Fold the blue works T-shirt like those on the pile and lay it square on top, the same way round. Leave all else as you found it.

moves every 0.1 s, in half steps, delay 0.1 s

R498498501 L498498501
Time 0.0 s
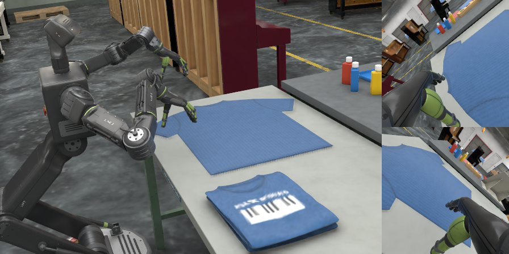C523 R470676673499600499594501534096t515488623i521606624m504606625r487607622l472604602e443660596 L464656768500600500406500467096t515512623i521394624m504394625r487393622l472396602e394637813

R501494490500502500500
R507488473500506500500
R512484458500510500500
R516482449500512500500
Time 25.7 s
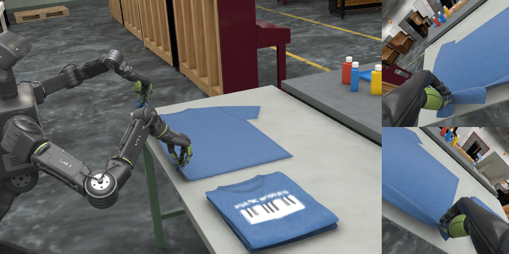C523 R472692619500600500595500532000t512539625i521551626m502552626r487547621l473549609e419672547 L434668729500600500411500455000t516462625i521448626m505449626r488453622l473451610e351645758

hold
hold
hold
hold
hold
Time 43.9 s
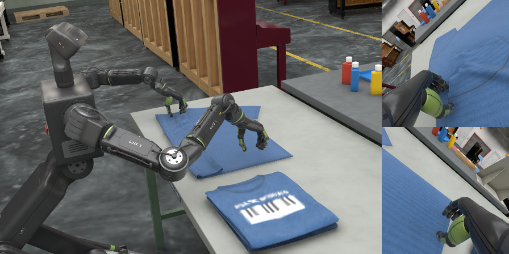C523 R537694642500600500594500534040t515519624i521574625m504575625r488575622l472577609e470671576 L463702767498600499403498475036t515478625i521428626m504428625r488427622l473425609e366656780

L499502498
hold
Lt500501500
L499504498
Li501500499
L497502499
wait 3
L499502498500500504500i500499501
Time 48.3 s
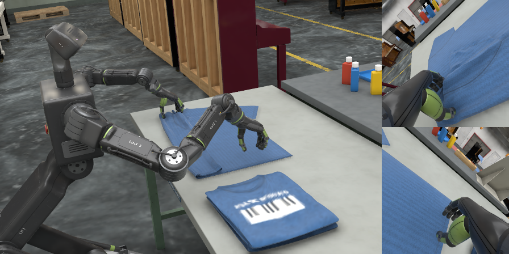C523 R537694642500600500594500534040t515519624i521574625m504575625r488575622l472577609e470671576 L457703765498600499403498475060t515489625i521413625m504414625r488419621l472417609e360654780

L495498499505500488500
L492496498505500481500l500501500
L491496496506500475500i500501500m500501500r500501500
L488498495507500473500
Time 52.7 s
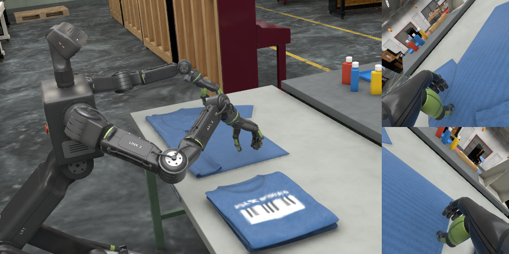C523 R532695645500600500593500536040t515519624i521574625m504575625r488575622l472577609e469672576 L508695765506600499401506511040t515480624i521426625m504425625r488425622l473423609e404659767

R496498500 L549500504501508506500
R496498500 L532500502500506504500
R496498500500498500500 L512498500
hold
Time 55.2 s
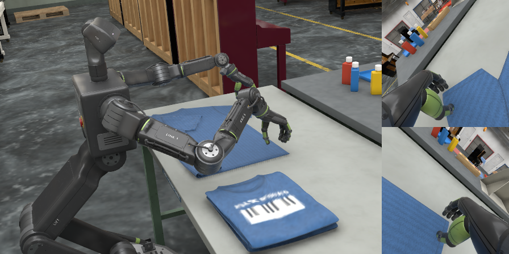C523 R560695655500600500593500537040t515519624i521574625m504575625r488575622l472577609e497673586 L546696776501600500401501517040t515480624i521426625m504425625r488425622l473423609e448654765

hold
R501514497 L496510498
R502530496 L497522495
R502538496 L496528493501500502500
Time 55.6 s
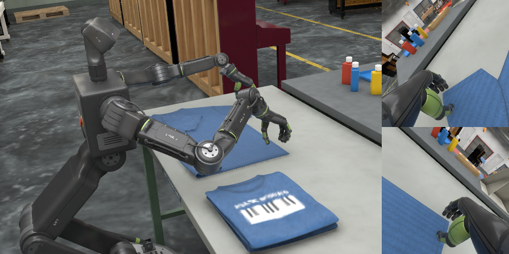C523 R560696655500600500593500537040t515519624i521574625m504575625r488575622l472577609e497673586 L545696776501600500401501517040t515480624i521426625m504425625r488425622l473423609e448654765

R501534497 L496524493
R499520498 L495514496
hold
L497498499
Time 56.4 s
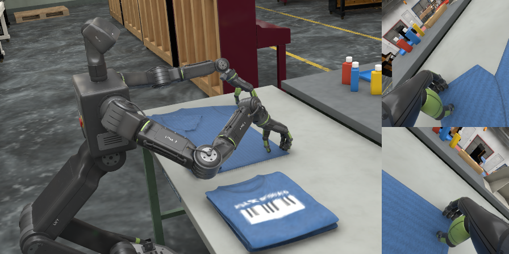C523 R560703655500600500593500537040t515519624i521574625m504575625r488575622l472577609e495676585 L545702775500600500402500517040t515480624i521426625m504425625r488425622l473423609e448657764

R497500499 L496500498
R497502499 L496504498
R497504499 L497504499
R499504498 L497504499
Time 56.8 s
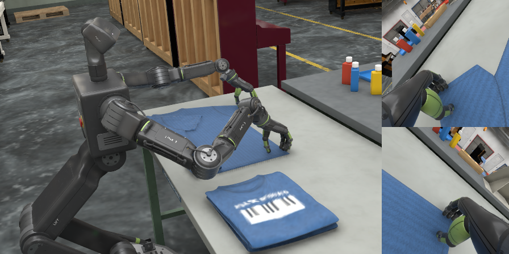C523 R560704655500600500593500537040t515519624i521574625m504575625r488575622l472577609e495676585 L545702775500600500401500517040t515480624i521426625m504425625r488425622l473423609e448657764

R500506500 L497504499
R498506501 L497506499
R497508499
hold
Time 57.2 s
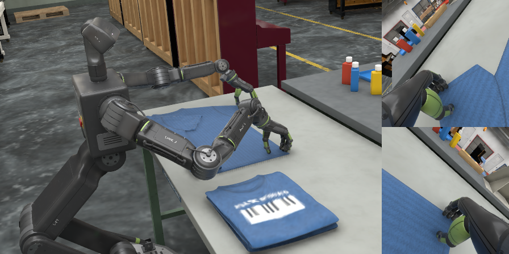C523 R560705654500600500593500537040t515519624i521574625m504574625r488575622l472577609e495677585 L545703775501600500401501517040t515481624i521426625m504426625r488425622l473423609e448658764

hold
hold
L497508499i501499501m499500501
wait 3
Rt500504500i500495500m500495500r500494499l500494500 Lt500495500i500506500m500505500r500505500l500505500
hold
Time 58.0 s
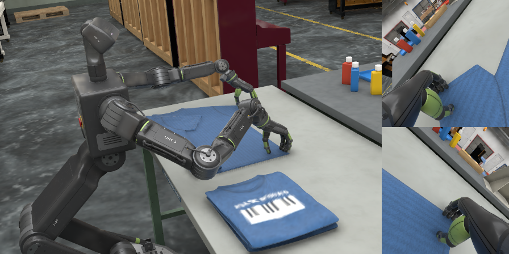C523 R560705654500600500593500537040t515519624i521574625m504574625r488575622l472577609e495677585 L545703775501600500401501517039t515481624i521427626m504426626r488425622l473423609e448658764

Ri500495500m500495500r500494500l500494500 L496508500i500507500m500506500r500505500l500505500
R498506501t500504500i500495500m500495500r500495500l500495500 Lt500496500i500507500m500505500r500505500l500505500
Rt500504500i500495500m500495500r500496500l500495500 L497506502t500496500i500506500m500505500r500505500l500505500
Rt500504500i500495500m500495500r500495500l500495500 Lt500496500i500507500m500505500r500505500l500505500
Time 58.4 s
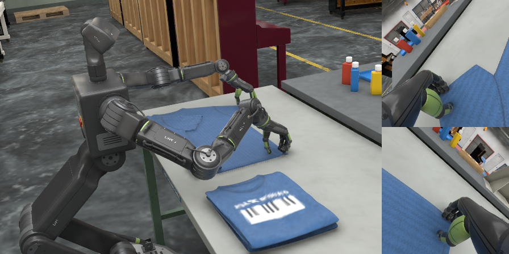C523 R560705655500600500593500537031t515521624i521567625m504567625r488567622l472569609e495677585 L545703775501600500402501517027t515476624i521435626m504434625r488432622l473430609e448658764

Rt500505500i500495500m500495500r500495500l500495500 L497508502t500495500i500507500m500505500r500505500l500505500
Rt500505500i500495500m500495500r500495500l500495500 Lt500495500i500507500m500505500r500505500l500505500
R499506498t500506500i500495500m500495500r500495500l501495500 Lt500495500i500507499m500505500r500505500l500505500
Rt500506500i500495500m500495500r500495500l501495500 L496508500t500495500i500507499m500505500r500505500l500505500
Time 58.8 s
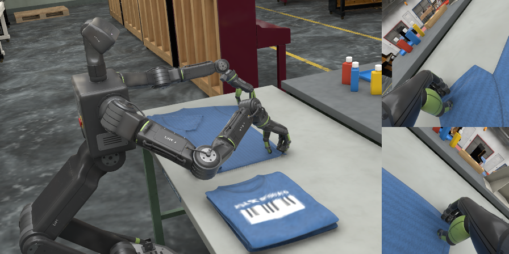C523 R560705655500600500593500537022t515524625i521561625m504561625r488561622l472563609e495677585 L545703775501600500402501517015t515472625i521443626m504440625r488439622l472436609e449658764

Rt500506500i500495500m500495500r500495500l500495500 Lt500494500i500506500m500505500r500505500l500505500
Rt500507500i500495500m500495500r500495500l500495500 Lt500494500i500505500m500505500r500505500l500505500
Rt500507500i500494500m500495500r500495500l500495500 Lt500493500i500506499m500505500r500505500l500505500
Rt501508500i500494500m500495500r500495500l500495500 L498506501t500492499m500505500r500505500l500505500
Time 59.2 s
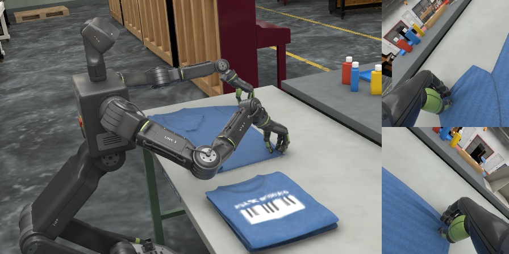C523 R560705655500600500593500537011t514529625i521555626m504555625r488555622l472556609e495677585 L545703775501600500401501517006t515468625i521449626m504446626r488445622l472442609e449658764

Rt501508499i500494499m500495500r500495500l500495500 Lt500497499m500506500r500505500l500505500
Rt500509499i500494498m500495500r500495500l500495500 Lm500506500r500505500l500505500
Rt500509499m500495500r500496500 Lt501483495i499508497m501504498r500505500l500505500
Rt501510497i500495498m500498498 L496508500t503469489i498514494m501505496
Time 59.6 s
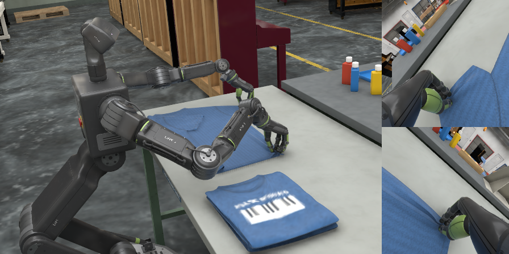C523 R560705655500600500593500537001t515534625i521550625m504550626r487549622l472550609e495677585 L545702775500600500402500517003t515469625i521451625m504451626r488451622l472449609e449657764

Rt502524491i499488495m500494496 Lt505460482i498518491m501507494
R497506499t504535484i498482492m501491495 Li497519491m501509495
Rt505536482i497480491m501490495 Lt504462482
R499506498
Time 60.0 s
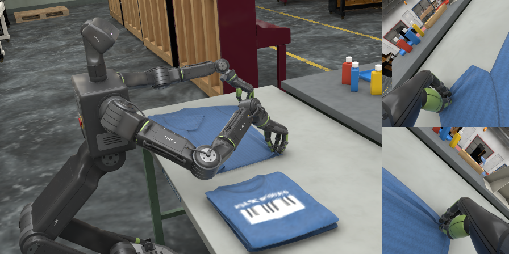C523 R560705655500600500593500537000t514537625i522550625m505549625r488547622l472549609e495677585 L545702775500600500401500517000t515465625i521451625m505449625r488453622l472451609e449657764

L497506502
hold
R499508498
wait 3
R496498498 L497496499
R495490496 L496486500
R495484496 L496478500
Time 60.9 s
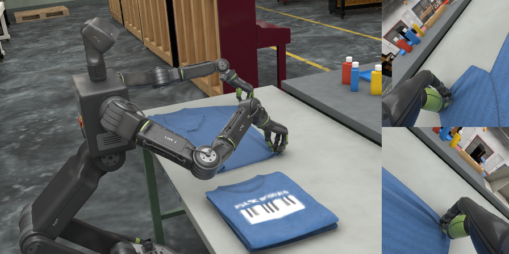C523 R560704655500600500593500537000t514537625i521549625m504548625r488547622l472549609e495677585 L545702775500600500401500517000t515465625i521451625m506449626r488453622l472451609e449657764

R494478497 L495472499
R492476498 L495470499
R495478499 L495474499
R497486499 L497484499
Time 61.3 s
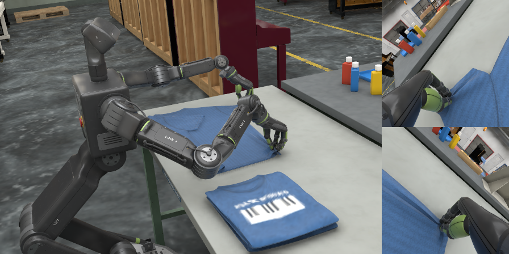C523 R559701654500600500593500537000t514537625i521549625m504548625r488547622l472549609e495675584 L544697775500600500402500517000t515465625i521451625m506449626r488453622l472451609e448656766

hold
hold
hold
hold
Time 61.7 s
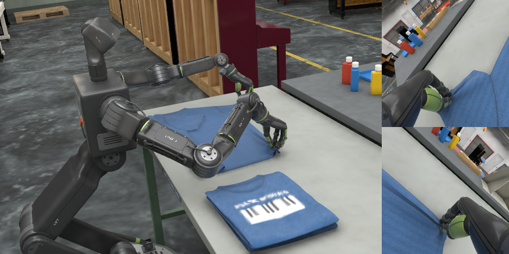C523 R559699654500600500593500537000t514537625i521549625m504548625r488547622l472549609e495675585 L544696775500600500401500517000t515465625i521451625m506449626r488453622l472451609e448655766

hold
L496496498
hold
hold
L497498499
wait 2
R497496499 L491482496500496500500
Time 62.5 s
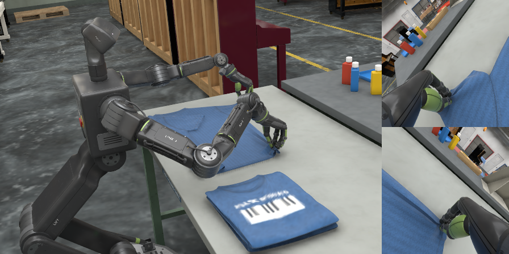C523 R559699654500600500593500537000t514537625i521549625m504549625r488547622l472549609e495675585 L544695775500600500401500517000t515465625i521451625m506449626r488453622l472451609e447655766

R495494499 L487468494500492500500
R494492497 L482458492500490500500
R494492497 L476452491500488500500
R494492497 L471448489500486500500
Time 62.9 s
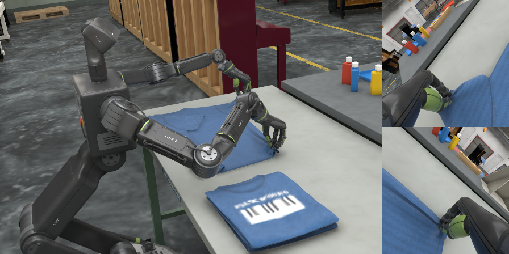C523 R558699654500600500593500537000t514537625i521549625m504549625r488547622l472549609e495675584 L541689773500600500401500511000t515465625i521451625m506449626r488453622l472451609e444654769

R494492497 L467446487500486500500
R492492498 L463446485500486500500
R491492496 L458448483500484500500
R491492496 L452450482498484501500e470478524
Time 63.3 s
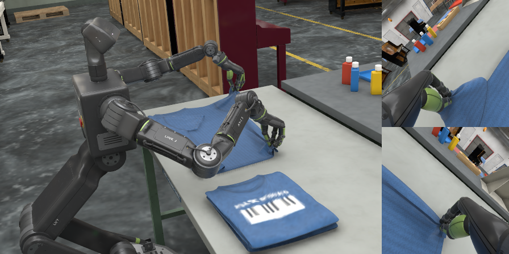C523 R557697654500600500593500537000t514537625i521549625m504549625r488547622l472549609e495674584 L534677771500600500400500500000t515465625i521451625m506449626r488453622l472451609e438652775

R492492495 L451454480498484501500
R492494495 L451460480501484502500
R491494496 L449466481501486502500
R492494498 L452472482498488501500
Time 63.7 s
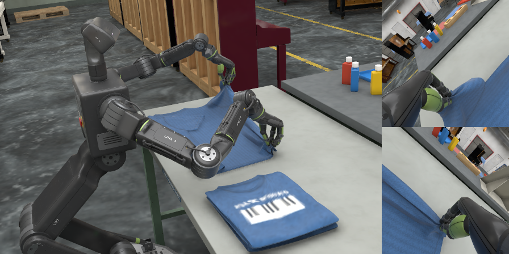C523 R555696653500600500593500537000t514537625i521549625m504549625r488547622l472549609e495674582 L523668767500600501401500487000t514465625i521451625m506449626r488453622l472451609e431648780

R494494497 L455476483498488501500
L460482484498490501500
R496496498 L469488486500492500500
L482494492
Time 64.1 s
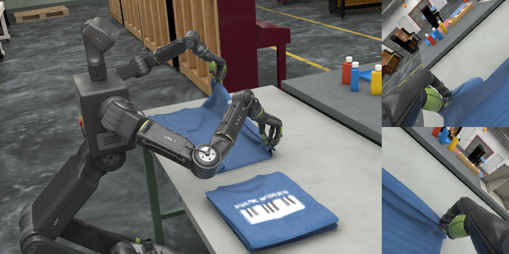C523 R554695652500600500593500537000t514537625i521549625m504549625r488547622l472549609e495674582 L514664763500600500402500479000t514465625i521451625m506449626r488453622l472451609e425647783

hold
R497498499 L499498498499500503500
hold
hold
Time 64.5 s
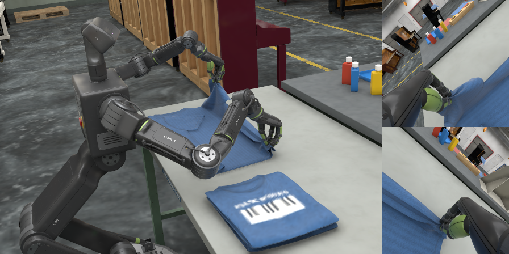C523 R554695652500600500593500537000t514537625i521549625m504549625r488547622l472549609e495674582 L513664762499600500403499477000t514465625i521451625m506449626r488453622l472451609e424647784

L497496499
hold
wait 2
B496500500
B483500500
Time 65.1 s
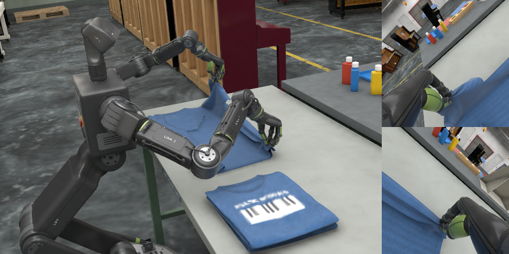C523 R554695652500600500593500537000t514537625i521549625m504549625r488547622l472549609e495674581 L512664762499600500403499478000t514465625i521451625m506449626r488453622l472451609e424646784

B468500500
L485490495501500497500 B459500501
L488490495 B460500501
B471500500
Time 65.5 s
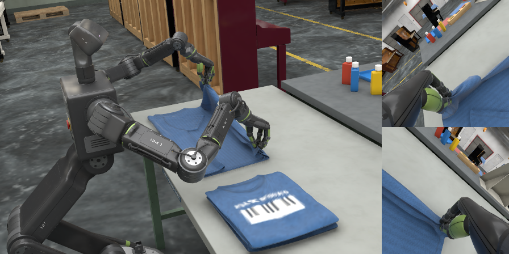C523 R540695647500600500593500537000t514537625i521549625m504549625r488547622l472549609e483674577 L498663758500600500403500477000t514465625i521451625m506449626r488453622l472451609e412646780

hold
hold
hold
hold
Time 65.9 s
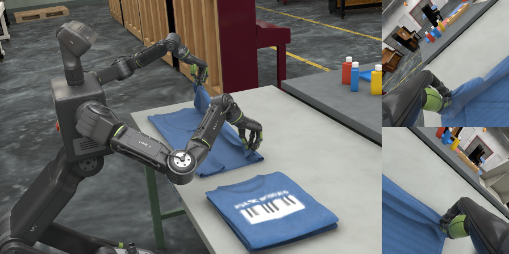C523 R537696646500600500593500537000t514537625i521549625m504549625r488547622l472549609e477674575 L495664756499600500403499477000t514465625i521451625m506449626r488453622l472451609e406647777

hold
hold
hold
hold
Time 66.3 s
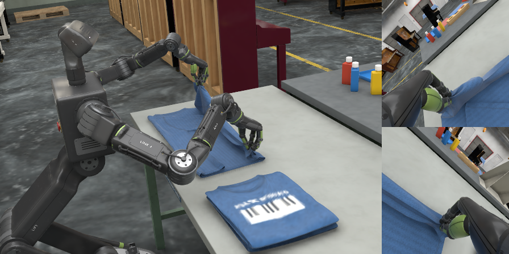C523 R536695646500600500593500537000t514537625i521549625m504549625r488547622l472549609e477674575 L494663756500600500403500477000t514465625i521451625m506449626r488453622l472451609e406646777

hold
hold
hold
hold
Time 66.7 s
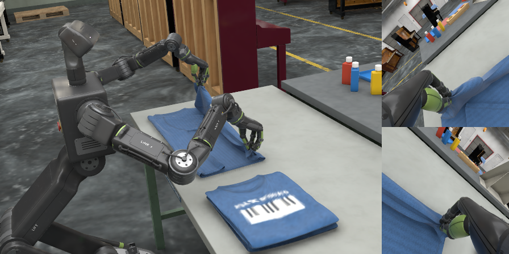C523 R536695646500600500593500537000t514537625i521549625m504549625r488547622l472549609e477674575 L495664756500600500403500477000t514465625i521451625m506449626r488453622l472451609e406647777

hold
hold
R497500499 L487502494500494500500
R496500498 L475508489500490500500
R495502496 L466512485500488500500
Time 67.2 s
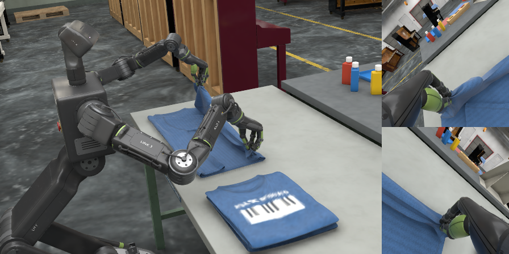C523 R536696646500600500593500537000t514537625i521549625m504549625r488547622l472549609e477674575 L494664756500600500403500476000t514465625i521451625m506449626r488453622l472451609e406647778

R496502498 L460516484500484500500
R496502498 L458522483500482500500
R494504497 L458526483500480500500
R494504497 L458532480500478500500
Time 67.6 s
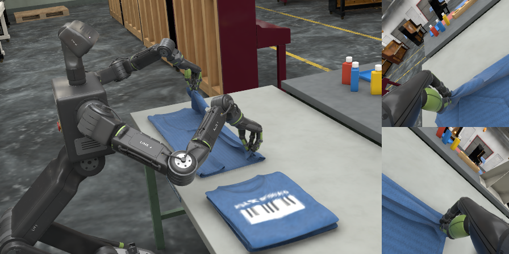C523 R535696646500600500593500537000t514537625i521549625m504549625r488547622l472549609e476675575 L486668753500600500406500465000t514465625i521451625m506449626r488453622l472451609e401649780

R495504496 L458536480500478500500m499510494
R495506496 L459542482501478502500
R496506498 L460544484501476502500
R496504498 L466546485498476501500
